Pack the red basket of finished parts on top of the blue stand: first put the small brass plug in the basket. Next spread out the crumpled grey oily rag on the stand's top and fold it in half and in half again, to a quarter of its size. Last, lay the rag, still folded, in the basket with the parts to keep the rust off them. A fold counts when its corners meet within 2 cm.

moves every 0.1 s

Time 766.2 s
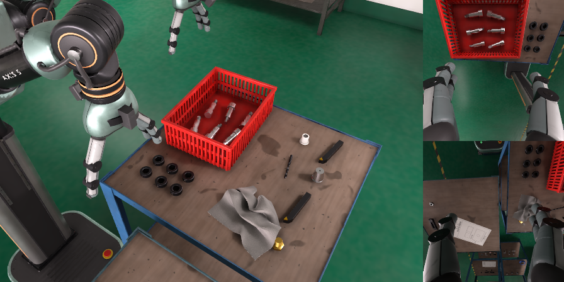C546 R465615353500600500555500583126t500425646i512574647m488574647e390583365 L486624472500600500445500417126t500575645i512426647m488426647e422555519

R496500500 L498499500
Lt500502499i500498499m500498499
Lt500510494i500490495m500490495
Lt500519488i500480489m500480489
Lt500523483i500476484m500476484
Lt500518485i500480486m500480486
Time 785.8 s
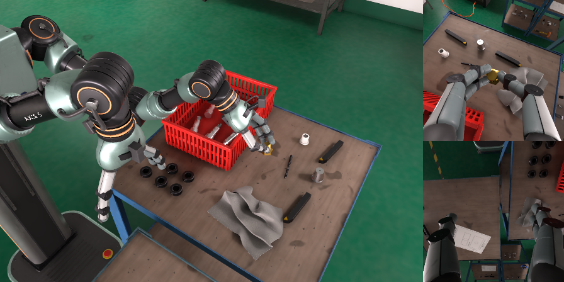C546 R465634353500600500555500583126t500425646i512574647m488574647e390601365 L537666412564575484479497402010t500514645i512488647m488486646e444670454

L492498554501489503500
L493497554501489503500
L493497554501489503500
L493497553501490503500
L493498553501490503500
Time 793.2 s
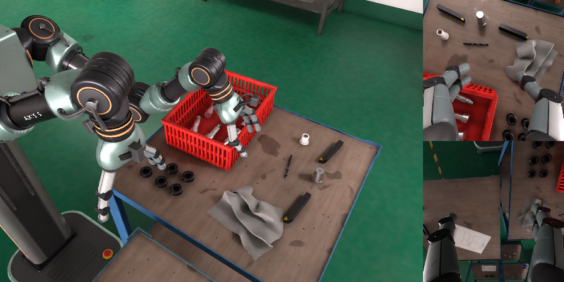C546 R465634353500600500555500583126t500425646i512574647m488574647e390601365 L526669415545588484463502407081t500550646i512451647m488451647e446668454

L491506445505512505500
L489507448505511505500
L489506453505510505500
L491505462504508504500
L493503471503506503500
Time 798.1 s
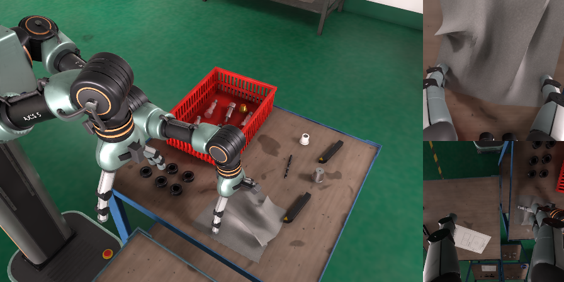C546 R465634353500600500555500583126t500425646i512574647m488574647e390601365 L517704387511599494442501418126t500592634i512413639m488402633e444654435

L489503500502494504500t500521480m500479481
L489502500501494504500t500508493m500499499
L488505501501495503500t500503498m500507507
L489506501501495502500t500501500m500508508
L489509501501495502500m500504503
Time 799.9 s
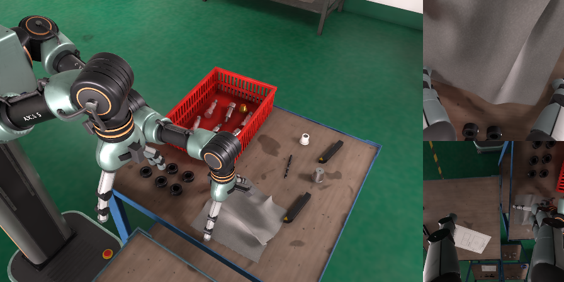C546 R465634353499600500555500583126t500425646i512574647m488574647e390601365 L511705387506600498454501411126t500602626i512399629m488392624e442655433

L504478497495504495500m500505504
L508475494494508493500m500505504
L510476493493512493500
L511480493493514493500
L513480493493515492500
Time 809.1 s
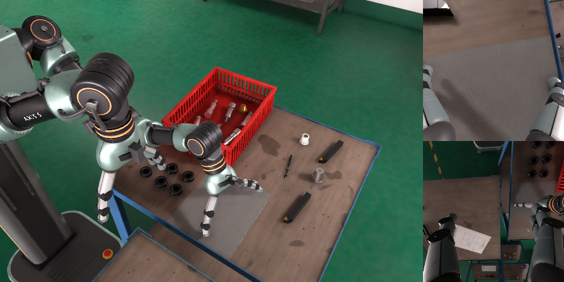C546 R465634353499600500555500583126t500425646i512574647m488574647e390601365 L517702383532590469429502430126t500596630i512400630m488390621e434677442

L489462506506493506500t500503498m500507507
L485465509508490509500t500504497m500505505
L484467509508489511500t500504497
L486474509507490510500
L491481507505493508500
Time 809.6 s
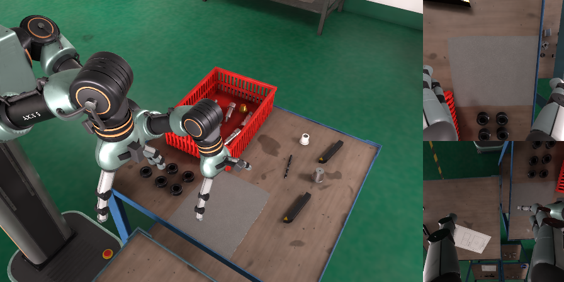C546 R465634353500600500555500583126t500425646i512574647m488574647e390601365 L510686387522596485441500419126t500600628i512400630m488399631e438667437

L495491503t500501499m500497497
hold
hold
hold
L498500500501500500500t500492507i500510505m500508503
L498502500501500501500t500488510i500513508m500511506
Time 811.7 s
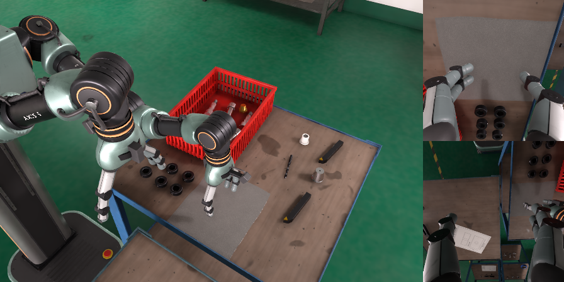C546 R465634353500600500555500583126t500425646i512574647m488574647e390601365 L509694388507600496444501417079t500554646i512458647m488458647e441658434

L497505501501499502500t500491500i500504500m500505500
L497504501501499503500t500490500
L498504501502499503500t500490500
L498504501502500502500t500495499i500506499m500506499
L498505500502500502500t500500499i500501500m500501500
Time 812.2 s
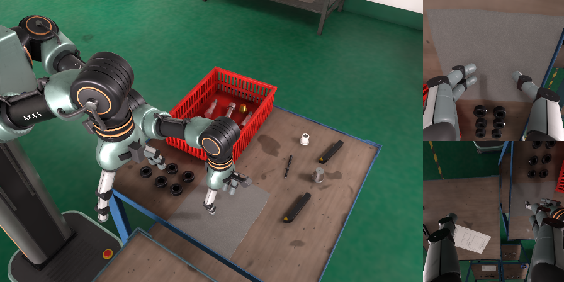C546 R465634353500600500555500583126t500425646i512574647m488574647e390601365 L508697389502600499445501417062t500542646i512463646m488463646e442656433

L498504500t500496500i500503500m500503500
L498503500501499501500t500498500i500498500m500498500
L498504501i500498500
L498503501m500498500
L497504501
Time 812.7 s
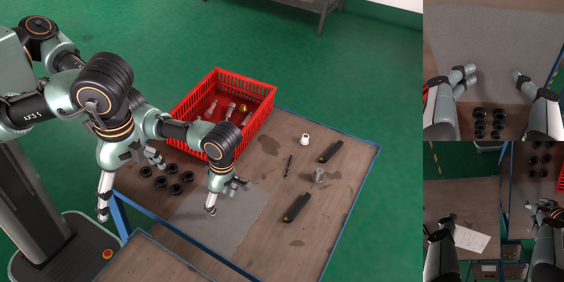C546 R465634353500600500555500583126t500425646i512574647m488574647e390601365 L508699389501600500446501416061t500540645i512462646m488462646e442654433

L498503501
L498502501
L498501501
L498502500
L498501500
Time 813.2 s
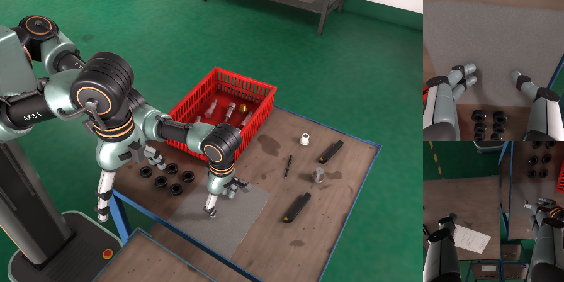C546 R465634353500600500555500583126t500425646i512574647m488574647e390601365 L508701389501600501446501416062t500540645i512461646m488461646e442655433

L498500500
L498500501
L498501501
hold
L498500501
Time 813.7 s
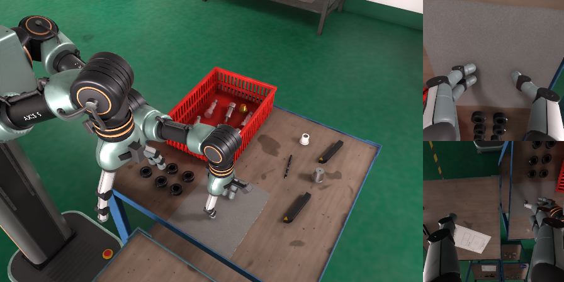C546 R465634353500600500555500583126t500425646i512574647m488574647e390601365 L508702389501600500446501416062t500540645i512461646m488461646e442655433

L498500501
L498500500
L498500500
hold
L497501501
hold
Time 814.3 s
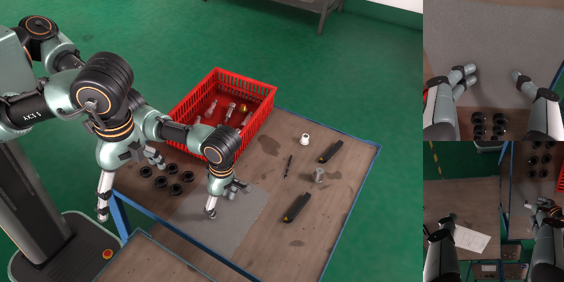C546 R465634353500600500555500583126t500425646i512574647m488574647e390601365 L508702389501600500446501416062t500540645i512461646m488461646e442655433

L498502501
hold
L498503501
Lm500500501
hold
Lt500500501
hold
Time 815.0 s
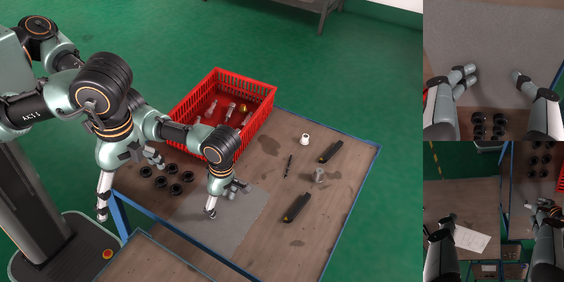C546 R464634353500600500555500583126t500425646i512574647m488574647e390601365 L508702389501600500446501416061t500540646i512461646m488461647e442655433

Lt500496500i500504500m500504500
Lt500495500i500505500m500505500
hold
Lt500495500i500505500m500505500
L498504501t500495500i500505500m500505500
Lt500495500i500505500m500505500
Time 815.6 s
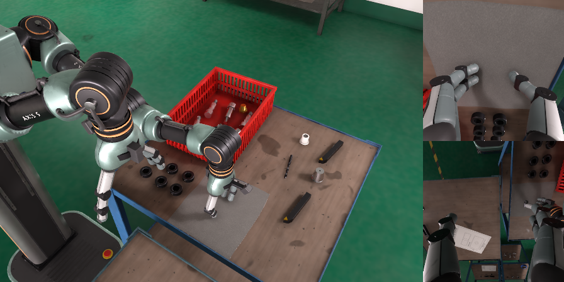C546 R464634353500600500555500583126t500425646i512574647m488574647e390601365 L508702388501600500446501416052t500535645i512467646m488466646e442655433

Lt500495500i500505500m500505500
Lt500495500i500505500m500505500
Lt500495500i500505500m500505500
Lt500495500i500505500m500505500
Lt500495500i500505500m500505500
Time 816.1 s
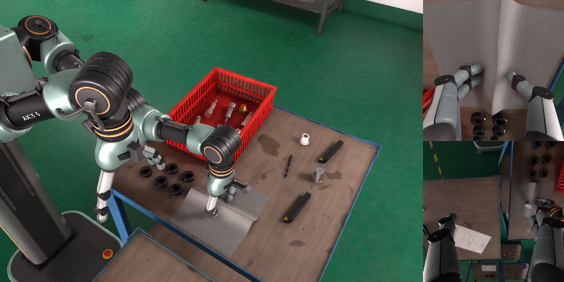C546 R464634353500600500555500583126t500425646i512574647m488574647e390601365 L508702388501600500446500416040t500530645i512474646m488472646e442655433

Lt500495500i500505500m500505500
Lt500495500i500505500m500504500
Lt500495500i500505500m500504500
Lt500495500i500505500m500504500
Lt500496500i500505500m500504500
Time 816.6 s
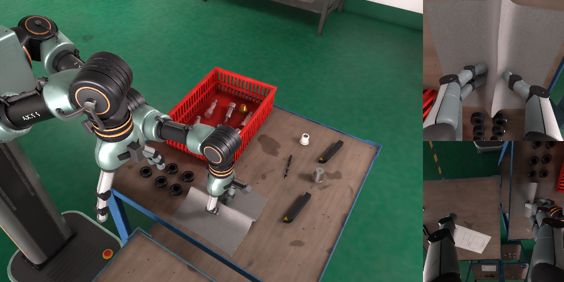C546 R464634353500600500555500583126t500425646i512574647m488574647e390601365 L508702388501600500446500416027t500523645i512480646m488478646e442655433

L498505502t500496500i500504500m500504500
Lt500496500i500504500m500504500
L497504502i500504500
Lt500497501i500504501m500504501
Lt500497501i500504501
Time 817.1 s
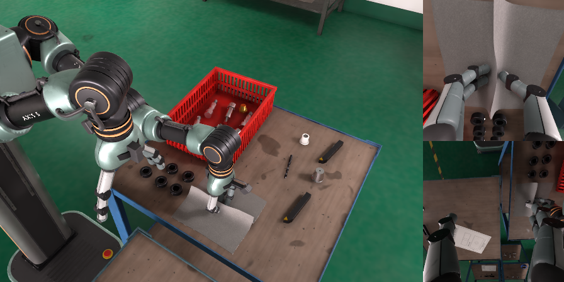C546 R464634353500600500555500583126t500425646i512574647m488574647e390601365 L508702388501600500446500416016t500518645i512486646m488483646e442655433

Lt500497501i500504501m500504501
L498505501t500496500i500505500m500505500
L498505501t500495500i500506500m500505500
Li500505500m500505500
L498504501t500496500i500505500m500505500
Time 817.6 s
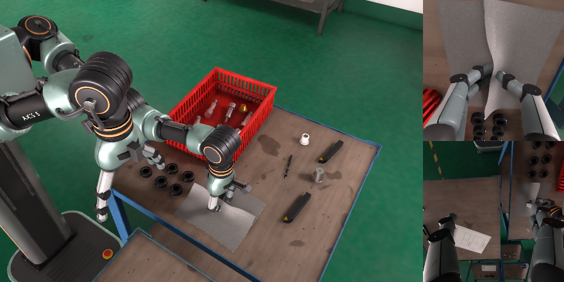C546 R464634353500600500555500583126t500425646i512574647m488574647e390601365 L508702388501600500446501416003t500512645i512494647m488490646e442655433

Lt500496500i500505500m500505500
Lt500496500i500505500m500505500
Lt500501500i500505500m500505500
Lt500501500i500501500m500505500
Li500501499m500506499
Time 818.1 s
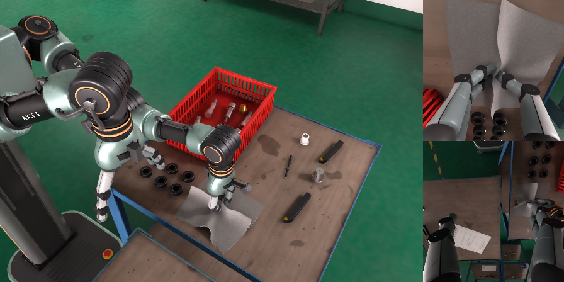C546 R464634353500600500555500583126t500425646i512574647m488574647e390601365 L508702389501600500446501416000t500512646i512497647m488495647e442655433

Lt500491497i500507497m500505497
L497504501t500483493i500513494m500510495
Lt500477489i500518491m500515492
Li500517491m500515492
Lt500479489
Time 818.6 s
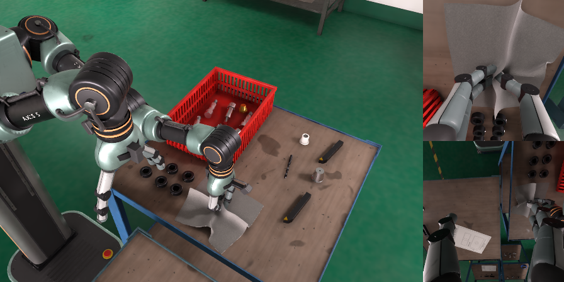C546 R464634353500600500555500583126t500425646i512574647m488574647e390601365 L508702388501600500446500416000t500510645i512498647m488496646e442655433

hold
hold
L499491501500500499500
L499481501499500498500
L500470500498500497500
L499465500497501496500
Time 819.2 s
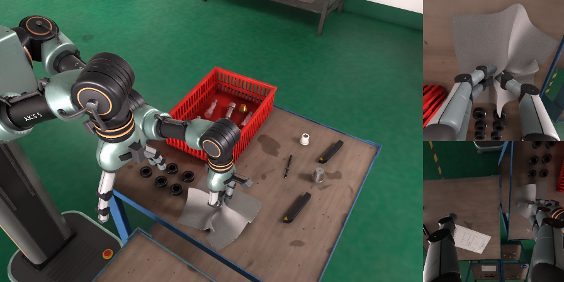C546 R465634353499600500555500583126t500425646i512574647m488574647e390601365 L509696388503600499446501416000t500510645i512498647m488496646e442656433

L499461499497501496500
L499462499497500496500
L501467497498500496500
L501472496498502496500
L501478494500507495500
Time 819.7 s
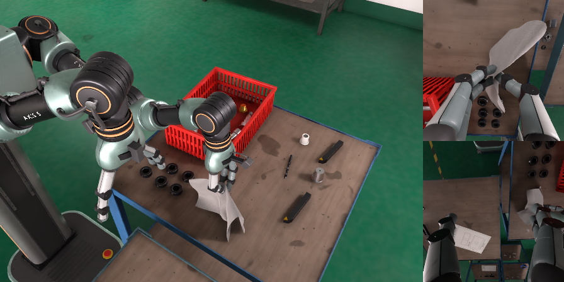C546 R465634353500600500555500583126t500425646i512574647m488574647e390601365 L510679387511599494445501417000t500510645i512498647m488496646e443652432

L500482494502513494500
L500485493503517493500
L501485493503518492500
L501487491503518492500
L501488490503517492500
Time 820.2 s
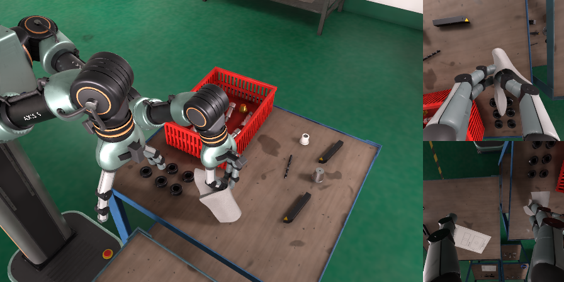C546 R465634353500600500555500583126t500425646i512574647m488574647e390601365 L511671383521598493425512435000t500510645i512498647m488496646e441650429

L500489490504517493500
L500490490504517493500
L499493490503518494500
L499495491502518495500
L499497493501518496500
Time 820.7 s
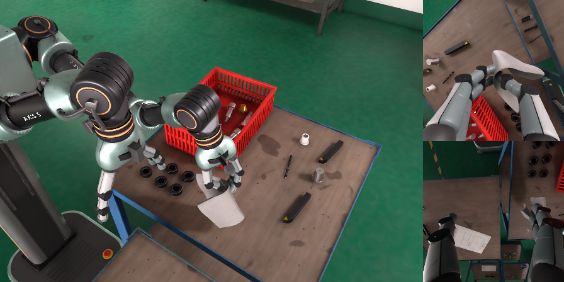C546 R465634353500600500555500583126t500425646i512574647m488574647e390601365 L512667378529595491411524462000t500510645i512498647m488496646e440649427

L498497493501519496500
L498498493501519496500
L498497492501519497500
L498498492502519497500
L498498492502518497500
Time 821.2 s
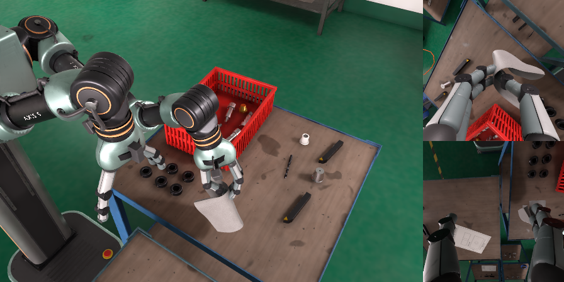C546 R465634353500600500555500583126t500425646i512574647m488574647e390601365 L512666374530594483405530495000t500510645i512498647m488496646e439650426

L497499491501518496500
L497499491501519496500
L497500492502519497500
L498499492502519497500
L498499491501519497500
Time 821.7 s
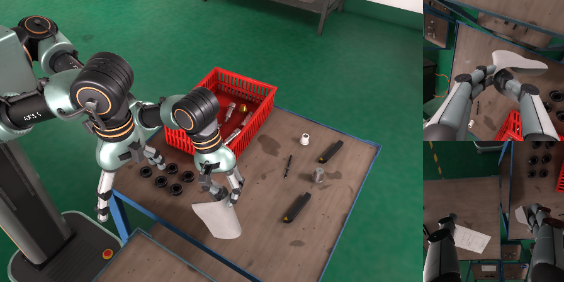C546 R465634353500600500555500583126t500425646i512574647m488574647e390601365 L512667369529593476410535527000t500510645i512498647m488496646e439650426

L498499491501519496500
L497499492501519496500
L497499492501518497500
L498499492502519497500
L498499492502518496500
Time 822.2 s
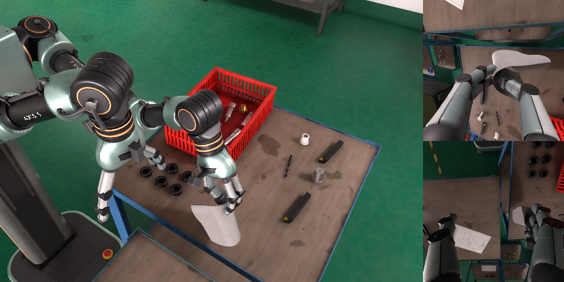C546 R465634353500600500555500583126t500425646i512574647m488574647e390601365 L511667364525592469427539556000t500510645i512498647m488496646e440648426

L498499491501518496500
L497499491501519497500
L498499491502519497500
L498499491502519496500
L497499491501519496500
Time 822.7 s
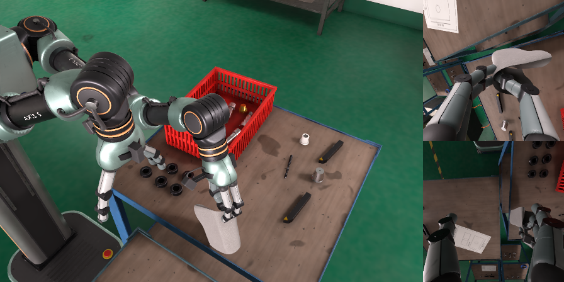C546 R465634353500600500555500583126t500425646i512574647m488574647e390601365 L511667359520591464452541578000t500510645i512498647m488497646e441643426

L497499492501518497500
L498499496501511498500
L498498499500504499500
hold
hold
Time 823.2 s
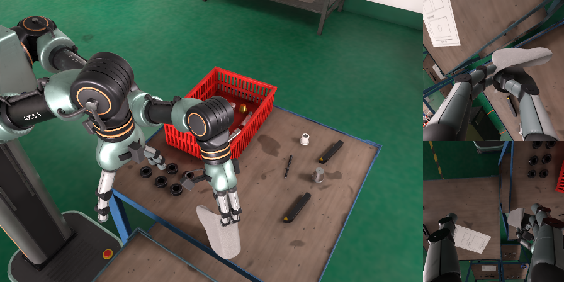C546 R465634353500600500555500583126t500425646i512574647m488574647e390601365 L511667356516591462467541585000t500510645i512498647m488497646e442639426

hold
hold
L498500502
hold
hold
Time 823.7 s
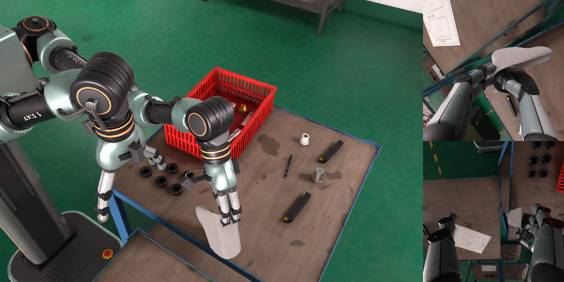C546 R465634353500600500555500583126t500425646i512574647m488574647e390601365 L511667357516591462467541585000t500510645i512498647m488497646e442639426

hold
hold
hold
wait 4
L501504507500501500500
L504510513500502501500
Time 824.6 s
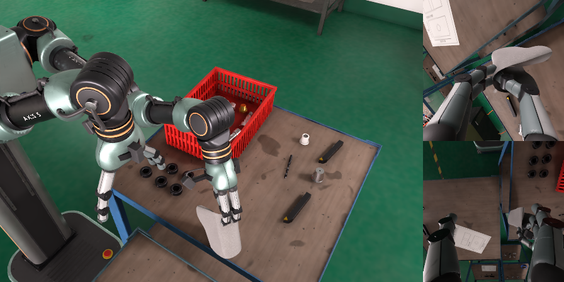C546 R465634353500600500555500583126t500425646i512574647m488574647e390601365 L511668357516591462467541585000t500510645i512498647m488497646e442640426

L506515517
L507515517
L507514518
L508511519
L509509520499501500500
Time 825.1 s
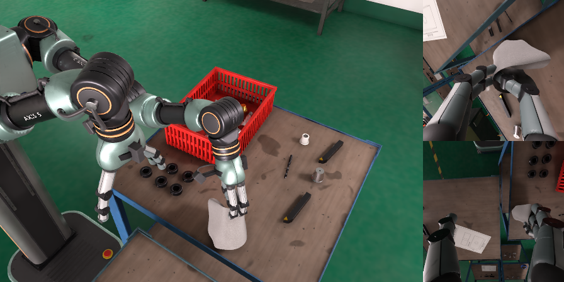C546 R465634353500600500555500583126t500425646i512574647m488574647e390601365 L516676367514591462468541585000t500510645i512498647m488497646e444646432

L509508520
L510508521499500501500
L509508521499500501500
L509508521
L508509520499500500500
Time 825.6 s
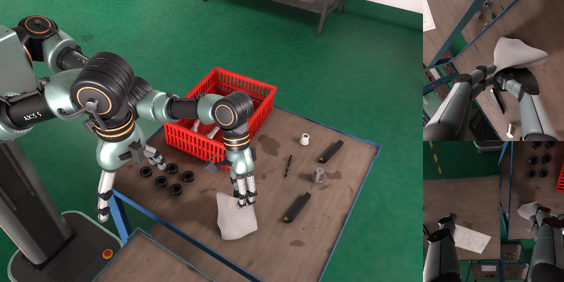C546 R465634353500600500555500583126t500425646i512574647m488574647e390601365 L522681377513591460468542585000t500510645i512498647m488497646e447650438

L509508519
L509509520
L509510520
L508511519
L508510519
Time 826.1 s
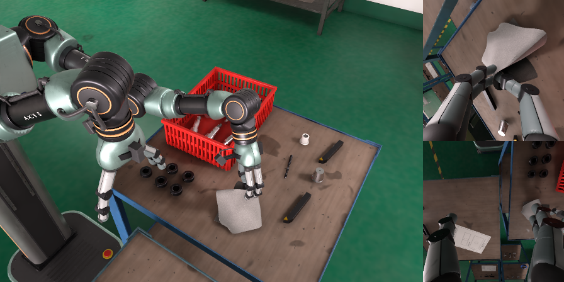C546 R465634353500600500555500583126t500425646i512574647m488574647e390601365 L527686386513591459468542585000t500510645i512498647m488497646e450652445

L508510519
L508510519
L509511519
L509511519
L508511519
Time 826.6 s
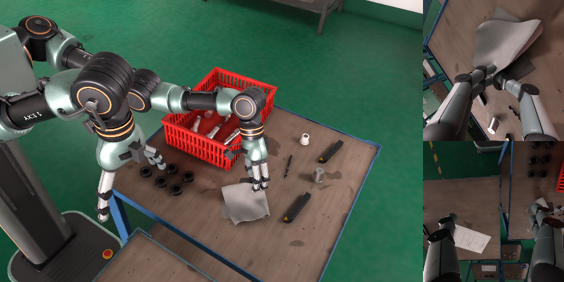C546 R465634353500600500555500583126t500425646i512574647m488574647e390601365 L533693397513590459468543585000t500510645i512498647m488497646e452652450

L507510519
L507510519
L507511518
L506509515
L503505510
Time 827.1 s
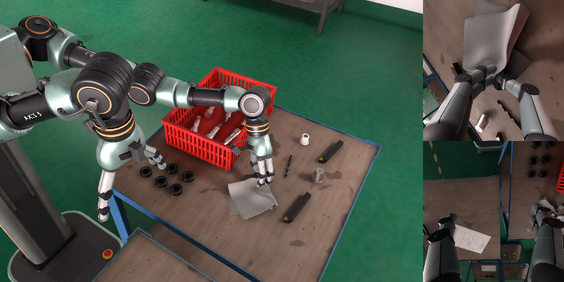C546 R465634353500600500555500583126t500425646i512574647m488574647e390601365 L538699406513590459468543585000t500510645i512498647m488496646e454651455

hold
hold
hold
hold
hold
L496498500
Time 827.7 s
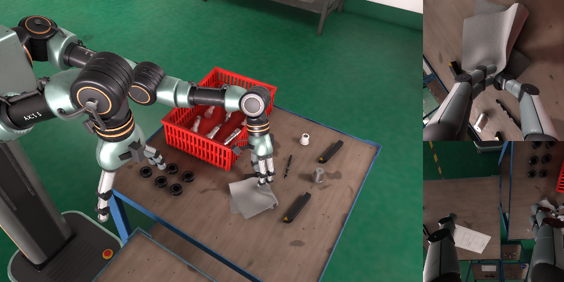C546 R465634353500600500555500583126t500425646i512574647m488574647e390601365 L538699406513590459468543585000t500510645i512498647m488496646e454650455

hold
hold
hold
R495498500 L497497500
R495493500e500494499 L497491500e501487498
R496485500e500486499 L497484500e501479498
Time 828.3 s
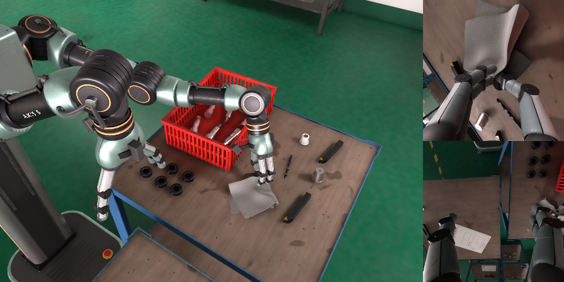C546 R465633353499600500555500583126t500425646i512574647m488574647e390600365 L538698406513591460468542585000t500510645i512498647m488496646e454650455

R496478500e501479499 L497476500e501472498
R495474500e500477499 L496472500e501471498
R495469501e499474500 L496466500e502470499
R495472500e499475499 L497470500e501471499
R496475500e500477499 L497474501e501471499
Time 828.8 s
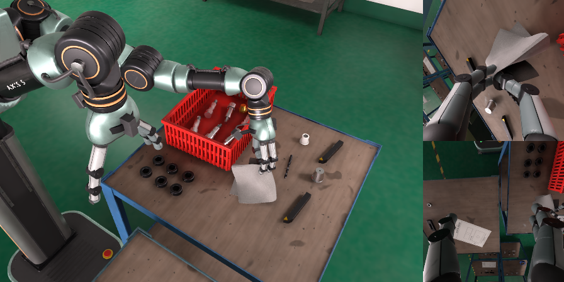C546 R464619353500600500555500583126t500425646i512574647m488574647e389587365 L538684406513590459468543585000t500510645i512498647m488497646e454637455

R496475500e500477499 L497474501e501470499
R497476500e500477499 L497474500e501471499
R496477500e500477499 L497475500e501472498
R496477500e500478499 L497476500e501472498
R495480500e501479499 L497479500e501472498
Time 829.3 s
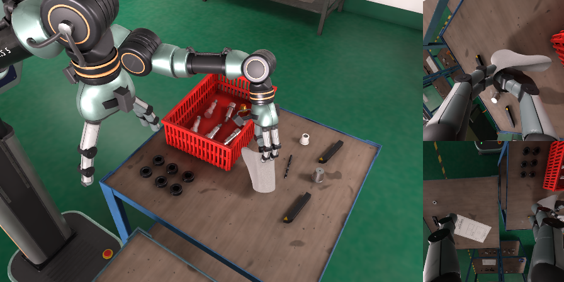C546 R465606353500600500555500583126t500425646i512574647m488574647e389575365 L538671406513590460468543585000t500510645i512498647m488497646e454625455

R495487500e501485499 L497486500e501477498
hold
hold
hold
hold
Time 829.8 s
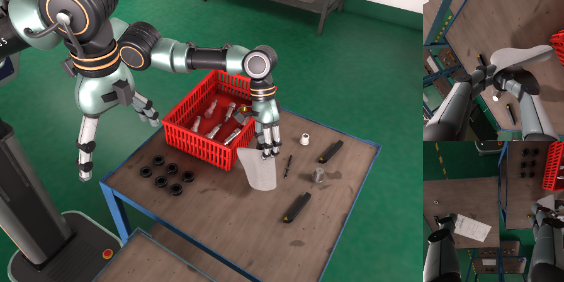C546 R465604353499600500555500583126t500425646i512574647m488574647e390571365 L538669406513591460468542585000t500510645i512498647m488497646e454620455

L496497501
hold
hold
hold
hold
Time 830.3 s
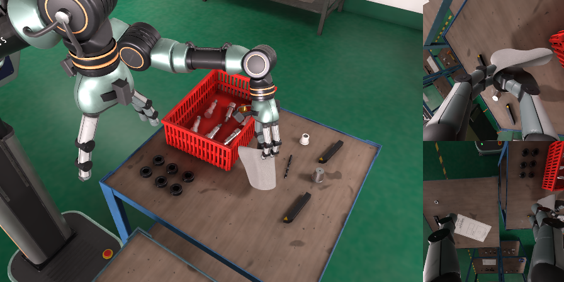C546 R465604353499600500555500583126t500425646i512574647m488574647e390571365 L538669406513590459468543585000t500510645i512498647m488497646e454621455

hold
hold
hold
hold
hold
